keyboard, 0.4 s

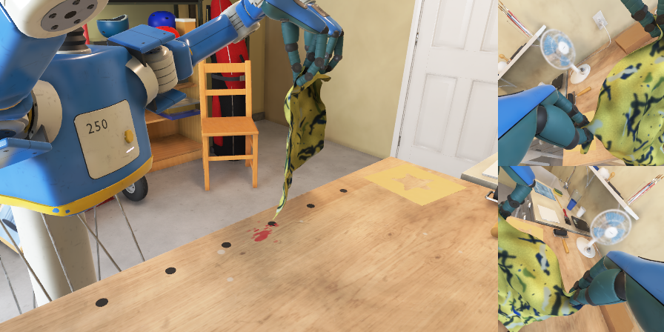R 90 122 668, 0 100 0, 98 0 -17, 0, tips 15 42 126, 22 50 126, 4 48 126. L 159 142 860, 0 100 0, -87 0 50, 0, tips 15 -38 125, 22 -50 126, 5 -48 124. Camera 433, 0 40 92, 100 -1 0

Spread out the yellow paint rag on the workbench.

R> a27 f1 s12 e5 L> a10 f1 s20 e5
